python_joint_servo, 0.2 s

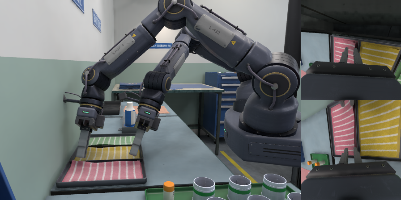R joints -35 77 24 71 -52 27 62, 433 324 42, 17 50 -85, 36 -83 -42, 16. L joints -11 58 -35 76 -23 48 28, 566 381 42, -1 44 -90, 36 -83 -42, 16. Torso joints 507. Base. Camera 213 890 291, 29 -94 -16, -96 -29 0
right.servo_j([-0.610, 1.346, 0.418, 1.238, -0.901, 0.474, 1.088])
right.gripper.move(0.016)
left.servo_j([-0.192, 1.004, -0.616, 1.321, -0.397, 0.836, 0.493])
left.gripper.move(0.016)
torso.move(0.507)
base.move(0.000, 0.000, 0.000)

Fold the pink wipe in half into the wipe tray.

right.servo_j([-0.625, 1.307, 0.415, 1.256, -0.894, 0.512, 1.094])
left.servo_j([-0.200, 0.959, -0.604, 1.336, -0.388, 0.851, 0.476])
